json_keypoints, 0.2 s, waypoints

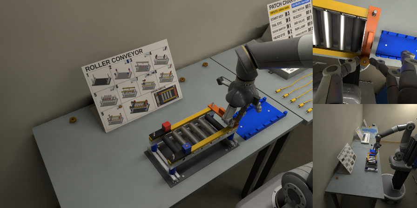R 398 -71 945, 0 -4 -100, 16 -99 4, 24, tips 0 -26 175, 30 107 171, 0 22 178, -30 109 170. Base. Camera -20 523 1635, 64 -38 -67, -52 -85 -1
{"arm": {"points": [398.2, -66.8, 1064.4, 394.7, -49.5, 943.7, 401.7, -92.8, 945.3], "thumb": [0.0, -25.6, 175.3], "index": [30.3, 106.5, 171.0], "middle": [0.0, 21.7, 177.7], "ring": [-30.3, 108.5, 169.9]}, "base": [0.0, 0.0, 0.000]}

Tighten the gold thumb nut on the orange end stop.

{"arm": {"points": [399.6, -67.0, 1064.6, 401.0, -56.8, 944.2, 395.1, -85.2, 945.2], "thumb": [0.0, -12.4, 171.4], "index": [30.3, 103.1, 172.9], "middle": [0.0, 1.7, 170.6]}}
